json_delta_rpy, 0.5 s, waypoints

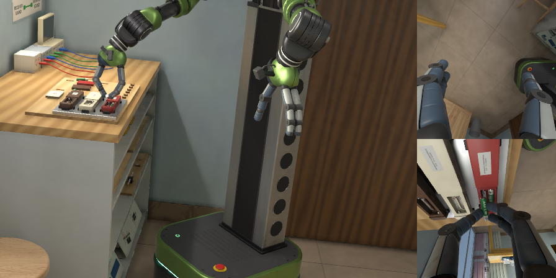R 507 -90 875, 21 25 -94, -77 64 0, 5, tips 0 -13 145, 12 8 147, -12 9 146. L 440 592 986, 10 7 -99, -16 -98 -9, 126, tips 0 75 145, 12 -74 147, -12 -74 147. Base. Camera 1445 1580 1413, -60 -73 -33, -79 60 10

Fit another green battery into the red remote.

{"right": {"position": {"x": 0.9, "y": 1.5, "z": -14.0}, "rotation": {"roll": -1.0, "pitch": 0.6, "yaw": -1.1}, "grip": 0.00, "thumb": {"thumb_x": 0.0, "thumb_y": 8.4, "thumb_z": -3.5}, "index": {"index_x": 0.0, "index_y": -9.1, "index_z": -3.8}, "middle": {"middle_x": 0.0, "middle_y": -6.5, "middle_z": -2.9}}, "left": {"position": {"x": 0.4, "y": 0.1, "z": -0.1}, "rotation": {"roll": 0.0, "pitch": 0.1, "yaw": 0.0}}, "base": {"forward": 0.1, "left": 0.1, "turn_left": 0.0}}
